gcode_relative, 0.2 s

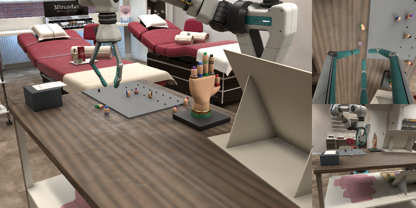R 623 -202 978, -1 0 -100, -86 51 1, 33, tips 0 -23 199, 20 12 199, -20 12 200. Base. Camera 1196 757 1285, -59 -74 -33, -78 63 -2

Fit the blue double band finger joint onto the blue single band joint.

G91 G1 X9.0 Y-9.3 Z-22.2 A0.5 B-0.1 C-1.5 S33.6
